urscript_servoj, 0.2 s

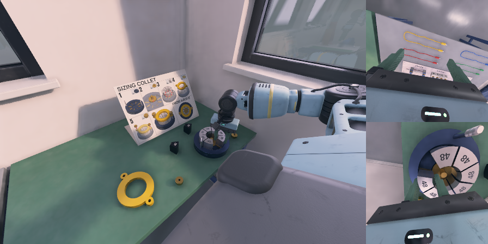R joints 71 90 -63 105 86 -75 87, 375 -532 57, 0 0 -100, 95 32 0, 37. L joints 16 114 10 86 114 -93 0, 407 581 307, 0 0 -100, 0 100 0, 110. Torso joints 436. Base. Head -45 38. Camera 158 -60 540, 56 -56 -61, -71 -71 0
servoj([1.2324, 1.5760, -1.0918, 1.8403, 1.5054, -1.3138, 1.5213]) # right
rq_move(168) # right
servoj([0.2812, 1.9879, 0.1664, 1.5017, 1.9818, -1.6255, 0.0047]) # left
rq_move(0) # left
set_torso([0.436])
set_base([0.000, 0.000, 0.0000])
set_head([-0.7854, 0.6628])

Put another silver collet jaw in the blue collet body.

servoj([1.2292, 1.5730, -1.0952, 1.8378, 1.5046, -1.3072, 1.5209]) # right
rq_move(191) # right
servoj([0.2785, 1.9899, 0.1683, 1.5010, 1.9833, -1.6250, 0.0051]) # left
set_base([0.000, 0.000, 0.0004])
